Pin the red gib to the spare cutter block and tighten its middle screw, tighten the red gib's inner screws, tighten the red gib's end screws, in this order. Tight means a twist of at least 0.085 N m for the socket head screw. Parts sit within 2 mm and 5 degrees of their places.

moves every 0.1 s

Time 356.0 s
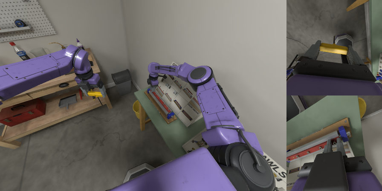C550 R518653397500600500463500593018e560568331 L433604340499600499600501492083e398542266

R500500500500432501500e508510500
R500500500500432501500
R500500499500431500500
R500500499500431500500
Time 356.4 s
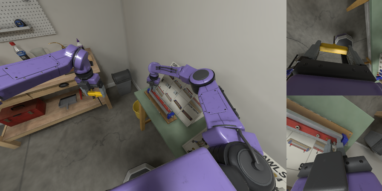C550 R518653396499600499405499530018e562571331 L433603340499600499600501492083e398542266

R499500499500431500500e506509499
R500500500500431501500
R500500500500431501500
R500500500500445501500
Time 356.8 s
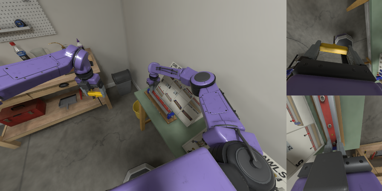C550 R518653396499600499412499453018e564574331 L433603340499600499600501492083e398542266

R500499500501468500500
R500500500
R500500500500498500500
hold
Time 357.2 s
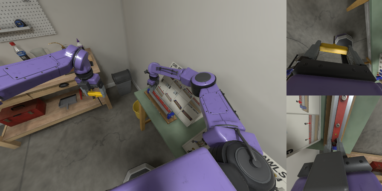C550 R519653396500600499436499423018e564574331 L433603340499600499600501492083e398542266

hold
hold
R500500500500500500482
hold
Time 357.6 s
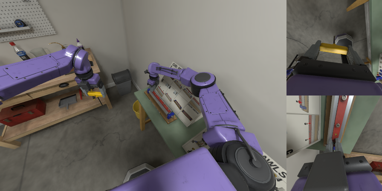C550 R519653396500600499436499423009e564575331 L433603340499600499600501492083e398542266

hold
hold
R499499499500514500500
R499500499500537500500e500498500
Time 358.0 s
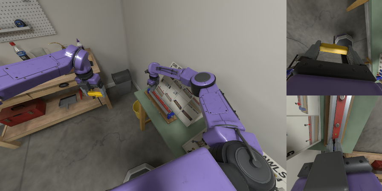C550 R519653396500600499433499426008e564574331 L433603340499600499600501492083e398542265

R499500499500558500500
R499499499500567500500
R499499499500569500500
R499499499500569500500e496493501
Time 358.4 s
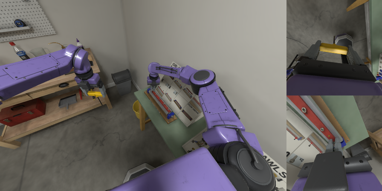C550 R518653396499600500400499507008e563571331 L433603340499600499600501492083e398542265

R499499499500569500500
R499499499500569500500
R499499499500569500500
R499499499499569500500e494494500
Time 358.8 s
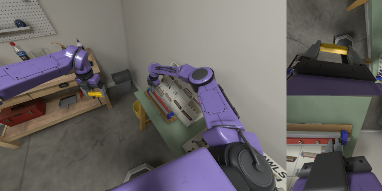C550 R518653397499600501434499575008e561569331 L433604340499600499600501492083e398542265

R499499499499569500500
R499499499499569500500
R500499499500569500500
R500499499500569500500
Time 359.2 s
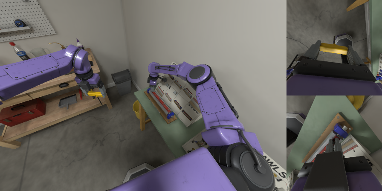C550 R518653398500600501518499598008e558566331 L433603340499600499600501492083e398542265

R500500499500569499500
R500500499499569500500e492494499
R500500499499569500500
R500500499500569500500
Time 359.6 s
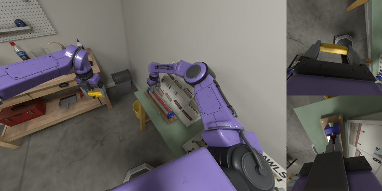C550 R519653398500600500593500537008e555563330 L433603340499600499600501492083e398542265

R500500499500569499500
R500499499500569499500
R500499499499568500500e489495499
R500499499500568500500
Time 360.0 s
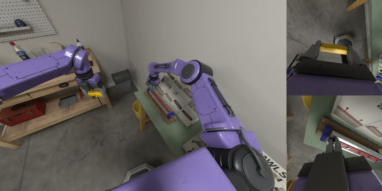C550 R519653397501600499587499452008e550560329 L433603340499600499600501492083e398542265

R500500499500569500500
R499500499500569500500
R499500499500569500500e488497499
R499500499500569499500
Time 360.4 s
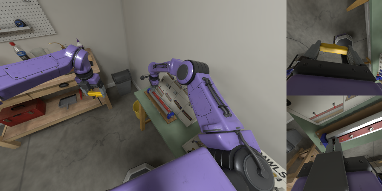C550 R519653397500600499528499404008e545558329 L433603340499600499600501492083e398542266

R499500499500569499500
R499500499500569500500
R499500499500555500500
R499500499500532500500
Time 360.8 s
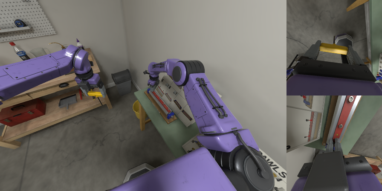C550 R519654396499600499441499419008e540557328 L433604340499600499600501492083e398542266

hold
hold
hold
R499500499500499500515
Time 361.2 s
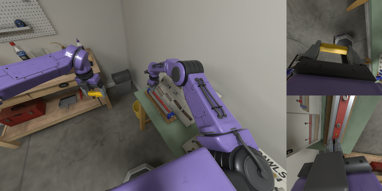C550 R519654396500600499437499422011e539557327 L433604340499600499600501492083e398542265

R499500499500499500509
hold
hold
R501499500500495500500
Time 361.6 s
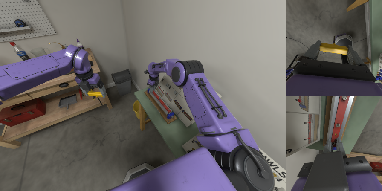C550 R519654396500600499438499422017e540557327 L433603340499600499600501492083e398542266

R501499500500475500500
R500499500500452500500e513502503
R500500499500436500500
R500500500500432500500
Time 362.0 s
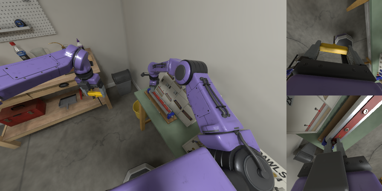C550 R519653396500600499494499400017e543557328 L433603340499600499600501492083e398542266

R500500500500431500500
R501500500500431500500
R500500500500431500500
R500500500499431500500
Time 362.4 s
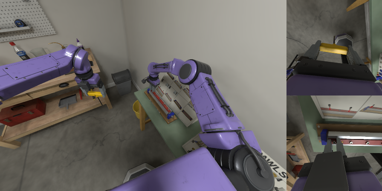C550 R519653397501600500574499433017e548558329 L433603340499600499600501492083e398542266

R500500500499431501500e515508502
R500500500500431501500
R501500500500432501500
R501500499500432500500e513509502
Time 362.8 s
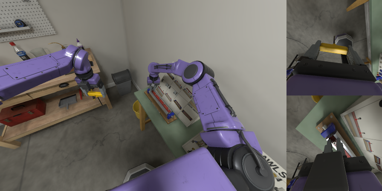C550 R519653398500600500600500505017e552561330 L433604340499600499600501492083e398542266

R500499499500431500500
R500499500501431500500
R500500500500431500500
R500500500500431500500
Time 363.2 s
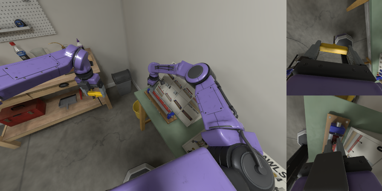C550 R518653398500600500549500587017e557564331 L433603340499600499600501492083e398542266

R500500500500431500500e509510501
R500500500500431501500
R500500500500431501500
R500500500500431500500
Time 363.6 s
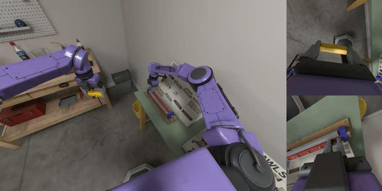C550 R518653397499600500463500593017e560568331 L433603340499600499600501492083e398542266

R500500500501431500500e508509500
R500500499501432500500
R500500500500432501500
R500500500500431500500
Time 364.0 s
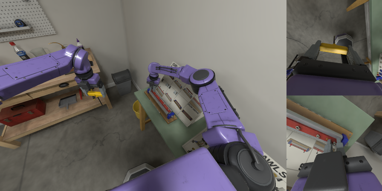C550 R518653396499600500408499540017e562570331 L433603340499600499600501492083e398542266

R500500500500431500500
R499500500500431500500e506510500
R500500500500431501500
R501500500500435501500
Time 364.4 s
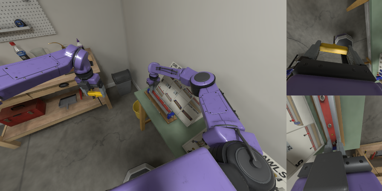C550 R519653396499600499417499444017e564574331 L433603340499600499600501492083e398542266

R501500500500456501500
R500500499500479500500
hold
hold
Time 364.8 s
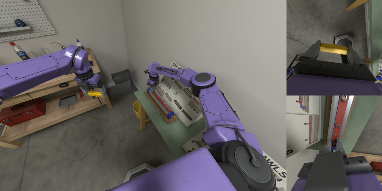C550 R519653396500600499436499423017e564575331 L433603340499600499600501492083e398542266

R500500500
R500500500500501500483
hold
hold
hold
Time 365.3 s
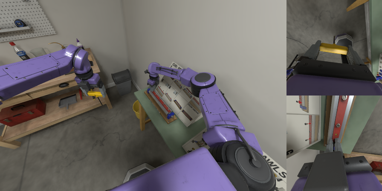C550 R519653396500600499436499423008e564575331 L433603340499600499600501492083e398542265

R499500499500504500500
R500500499500524500500
R500500499500548500500e500496500
R499500499500564500500
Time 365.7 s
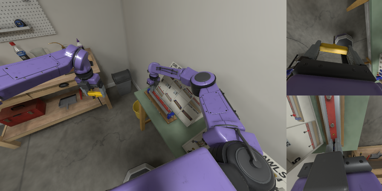C550 R519653396499600499412499453008e564574331 L433603340499600499600501492083e398542265

R499500499500569500500
R499500499500569500500
R499500499500569500500e495492501
R499500499499569500500
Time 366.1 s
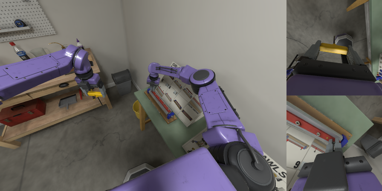C550 R518654397499600500408499540008e562571331 L433604340499600499600501492083e398542266

R499500499499569500500
R499500499499569500500e494494500
R499500499500569499500
R499500499500569499500
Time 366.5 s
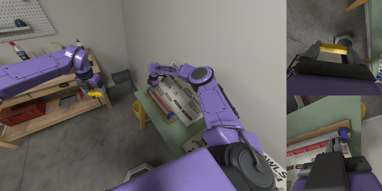C550 R518653397500600501474499596008e560568331 L433603340499600499600501492083e398542265

R499500499499569500500
R499500499499569500500
R500500499500569500500e492494501
R500500499500569500500
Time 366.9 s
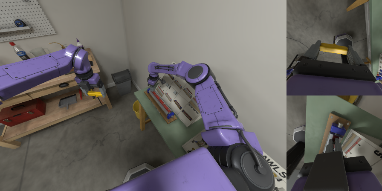C550 R518653398500600501559499581008e557565331 L433603340499600499600501492083e398542265

R500500499500569500500
R500500499500568500500
R500500499499568500500
R500500499499569500500e490495499
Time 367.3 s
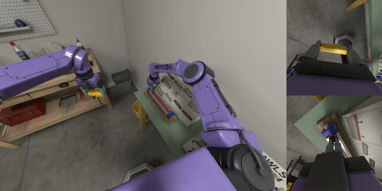C550 R519653398501600500600499506008e553561330 L433603340499600499600501492083e398542265

R500500499500569500500
R500500499500569500500
R500500499500569500500
R500500499499569499500
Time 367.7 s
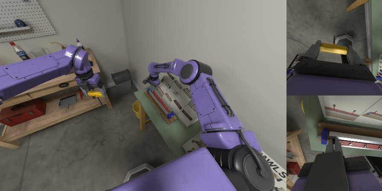C550 R519654397500600499566500425008e549559329 L433603340499600499600501492083e398542265

R500500499499569499500e489497497
R500500499500569499500
R500500499500569500500
R500500499500569500500
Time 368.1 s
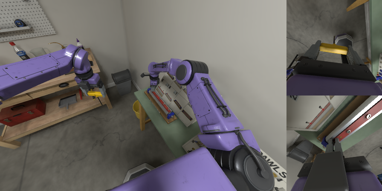C550 R519653396500600499483499401008e544557328 L433603340499600499600501492083e398542265

R500501499500564500500
R500501499500544499500
hold
hold
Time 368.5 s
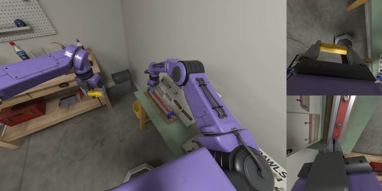C550 R519653396500600499438499422008e540557328 L433603340499600499600501492083e398542266

hold
R500500499500500500514
hold
hold
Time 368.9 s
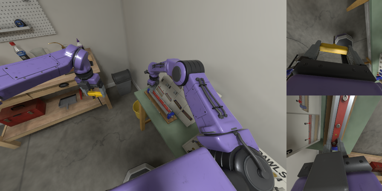C550 R519653396500600499437499422022e540556328 L433603340499600499600501492083e398542266

hold
R500499500
R500492500500499500500
R501482498500497500500
R500471490500487500500
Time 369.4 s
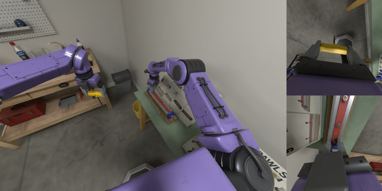C550 R519651396500600499439499421022e540554327 L433603340499600499600501492083e398542265

R500465481500476500500
R499462474500466500500e517458486
R498463470499460500500e521459483
R496464468499457500500e522462482
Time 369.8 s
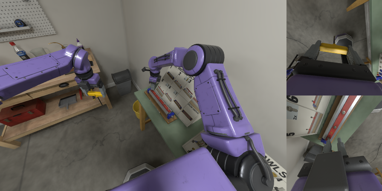C550 R519638388500600499472499404022e546539322 L433603340499600499600501492083e398542266

R495465467499456500500e521466481
R495466466499456500500e523469480
R496466466499456500500e525473479
R497465466500456500500e527476479
